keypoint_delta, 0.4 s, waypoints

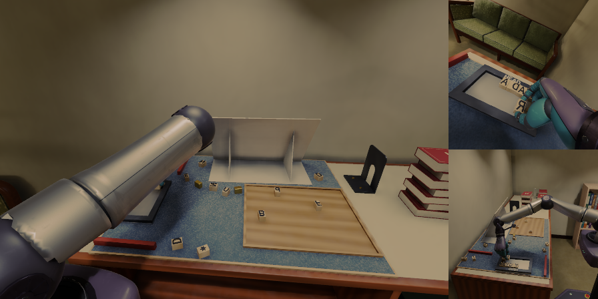R -259 490 714, -2 96 -29, -100 0 7, 14, tips 15 27 124, 15 67 125, 7 45 63, -10 43 56, -22 42 51. Base. Camera 544, 0 44 90, 100 1 0

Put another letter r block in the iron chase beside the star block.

R502512506489500500516501498t501512497i502487497m500499501r500500500l500500500 B500501500
